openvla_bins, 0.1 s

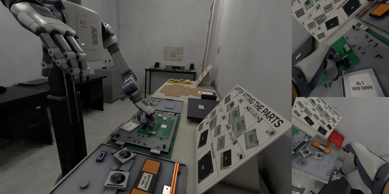R -183 -52 317, -3 95 30, 94 13 -32, 96, tips 15 -12 123, 21 106 124, 4 106 125, -13 107 122, -28 104 102. L 2 154 745, -2 96 26, -93 -11 35, 14, tips 17 -27 106, 17 -67 108, 6 -45 62, -10 -43 56, -22 -41 51. Base. Camera 380, 3 -95 -30

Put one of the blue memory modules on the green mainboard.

128 128 128 128 128 128 255 128 128 128 128 128 128 128 128 128 128 128 128 128 128 128 128 128 128 128 128 128 0 128 128 128 128 128 128 128 128 128 128 128 128 128 128 128 128 128 128
